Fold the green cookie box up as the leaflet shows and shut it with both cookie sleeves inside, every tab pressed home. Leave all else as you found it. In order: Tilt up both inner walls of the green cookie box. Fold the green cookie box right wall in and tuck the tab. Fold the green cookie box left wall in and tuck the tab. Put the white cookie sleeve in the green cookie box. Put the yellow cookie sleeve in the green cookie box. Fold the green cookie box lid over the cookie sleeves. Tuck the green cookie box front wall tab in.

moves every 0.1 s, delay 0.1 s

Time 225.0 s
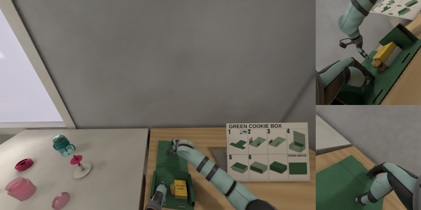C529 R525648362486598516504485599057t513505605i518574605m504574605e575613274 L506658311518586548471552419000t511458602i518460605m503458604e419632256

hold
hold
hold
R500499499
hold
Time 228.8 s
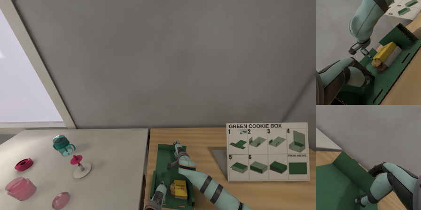C529 R527651360489587548507452587057t513503604i518573605m503573605e578623262 L506658311518586549471552419000t511458602i518460605m503457604e419632256

R497502487491500501500t500501500m500501500
R497503488488500501500i499494500
R498503490487500501500i499495500m500501500
R499503493488499501500i500496500m500501500
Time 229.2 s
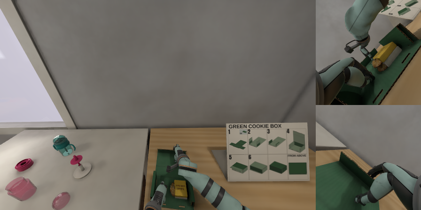C529 R526653353488593535508465594055t513504605i517571606m503573605e579623261 L506658311518586549471552419000t511458602i518460605m503457604e419632256

R500502496492499500500i500496500
R500500499
Ri500497500
hold
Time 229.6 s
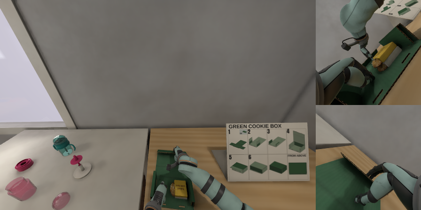C529 R526653351488596527507474596056t513504605i517572606m503574605e579622262 L506658311518586548471552419000t511458602i518460605m503457604e419632256

R500500501501500500500i500498500
R500497506504500500500
R500495512507500500500i501498500
R501494520503500500500i501499500
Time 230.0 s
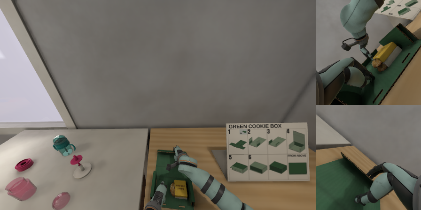C529 R526653353488595529507471596056t513504605i517572605m503574605e578622262 L506658311518586549471552419000t511458602i518460605m503457604e419632256

R503493525496500500500
R504493528489501500500
R504493527485500501500i500501500e489471533
R502494517489500501500i500502500
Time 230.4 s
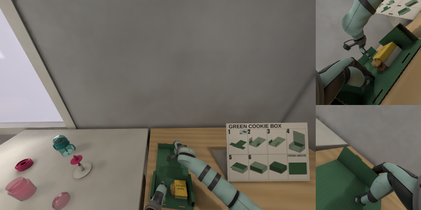C529 R527651362488596525508476597056t513504605i518571605m503574605e575617270 L506658311518586549471552419000t511458602i518460605m503457604e419632256

R501496506i500503500
hold
hold
R498498503495501503500t500502500i500498500m500497500
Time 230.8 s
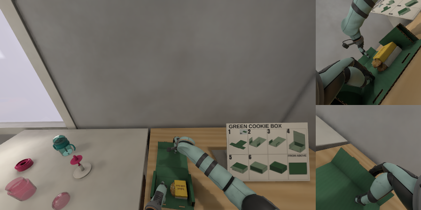C529 R528649366487598515508486599057t513504605i518574605m503574605e573611276 L506658311518586549471552419000t511458602i518460605m503457604e419632256

R496496505490501505500t500504500i500496500m500495500
R494495506489501506500i500496500m500495500
R494495507489502506500t500504500i500495500m500495500
R493496506489502505500t500504500i500495500m500495500
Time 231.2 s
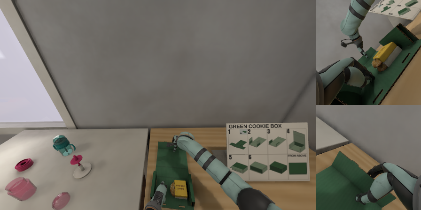C529 R526648368481598504510498599051t513507605i518571605m503570605e570607279 L506658311518586548471552419000t511458602i518460605m503457604e419632256

R494496505490502505500i500495500m500495500
R496497503493501504500t500504500i500495500m500495500
Rt500504500i500495500m500495500
Rt500504500i500495500m500495500
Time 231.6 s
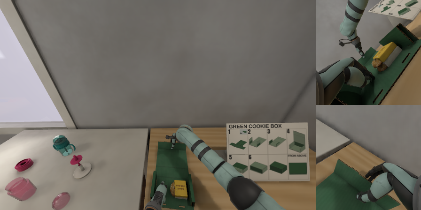C529 R523647369474596491512513598041t513511605i518565606m503564605e564601284 L506658311518586548471552419000t511458602i518460605m503457604e419632256

Rt500504500i500494500m500495500
Rt499505500i500494500m500495500
Rt499505500i500494500m500495500
Rt500505500i500494500m500495500
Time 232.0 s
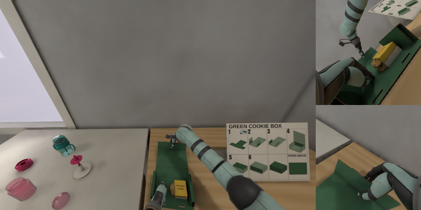C529 R523647369473596491512513598030t513516605i518558606m503558605e564601284 L506658311518586548471552419000t511458602i518460605m503457604e419632256

Rt500505500i500494500m500495500
Rt500506500i500494500m500495500
Rt500506500i500494500m500495500
Rt500506500i500494500m500495500
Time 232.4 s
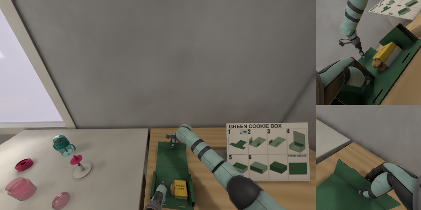C529 R523647369473596491512513598017t513522605i518551606m503552605e564601284 L506658311518586548471552419000t511458602i518460605m503457604e419632256

Rt500506500i500493500m500495500
Rt500506499i500494499m500495500
Rt500506500m500495500
R499500500t500505500i499498499m500496500
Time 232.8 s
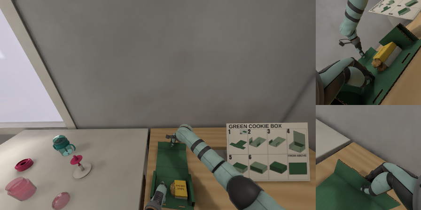C529 R523647369473596491512513598002t513530605i518543606m503545605e564601284 L506658311518586548471552419000t511458602i518460605m503457604e419632256

R498501499500499499500t501508498i499494498m500498499
R498502499t503523489i498483492m501493495
Rt506535478i497473485m501488492
Rt506536475i497472482m501487491
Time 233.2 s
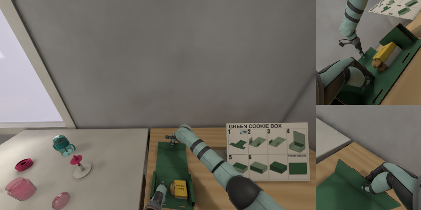C529 R523647369474596491511513599000t513533604i518543606m504543605e564601284 L506658311518586549471552419000t511458602i518460605m503457604e419632256

Rt506536475i497471481m500486491
Rt506536476m500486492
R499489497501500500500
R499472492502500500500
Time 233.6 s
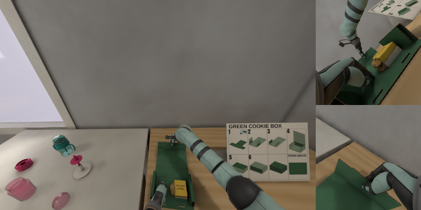C529 R523647369474596491511512599000t513533604i518542605m504543604e564601284 L506658311518586548471552419000t511458602i518460605m503457604e419632256

R499462487504500500500
R499461483505500499500
R498463478508500499500
R497466473511500499500e519512488
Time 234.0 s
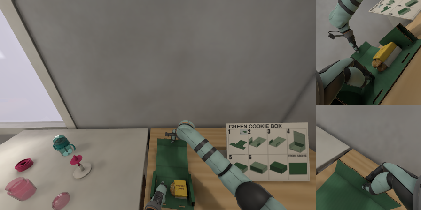C529 R522632363475597498512505599000t513533604i518542605m503543605e570604281 L506658311518586549471552419000t511458602i518460605m503457604e419632256

R496469469513500498500
R496470467514500498500
R495475465515500498500
R496480462516499498500
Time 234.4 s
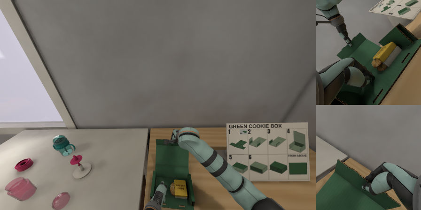C529 R520619350478596519512483598000t512533604i518542605m503543605e577611275 L506658311518586549471552419000t511458602i518460605m503457604e419632256

R495484459516499498500
R495488457515500498500e508519476
R495491456515500498500e509517476
R495494457515500498500e509516475
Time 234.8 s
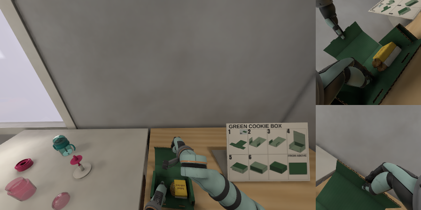C529 R518613333481589542510459591000t512533604i518541605m503543605e581619265 L506658311518586549471552419000t511458602i518460605m503457604e419632256

R495497459514500499500e509515475
R495500462513499499500e508512477
R495501468510499499500e507509481
R496501475508500499500e504506486
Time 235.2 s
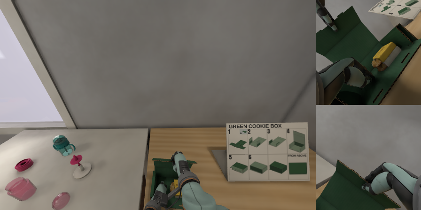C529 R516612315483577561509439579000t512533604i518541605m503543605e586626253 L506658311518586549471552419000t511458602i518460605m503457604e418632256

R497501485505500500500
R498500493
hold
hold
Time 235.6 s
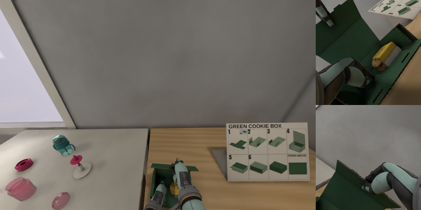C529 R516613311483574565509435576000t512533604i518541605m503543605e587627250 L506658311518586549471552419000t511458602i518460605m503457604e418632256

R499498502498500500500i497474484m502488493
R500497517492500500500t503519492i499487494m501494497
R502496532486501500500t500499500i500500499m501500500
R504497540483501500500i501501500m500501500e483491525
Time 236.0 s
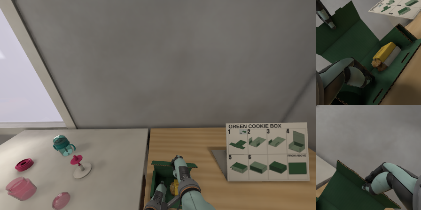C529 R516612316483579559509441580000t512532604i516542605m503543605e585627252 L506658312517586549471552420000t511458601i518459605m503457604e418632257

R506498542482501500500t500499500i501502500m500501500e485487528
R505500541483501500500t500500499i500502500m500501500e484486528 L500508501
R504500539483501499500t500498499i500503499m500502499e482484527
R504489532482500498500t501492500i500511500m500510500e478481529
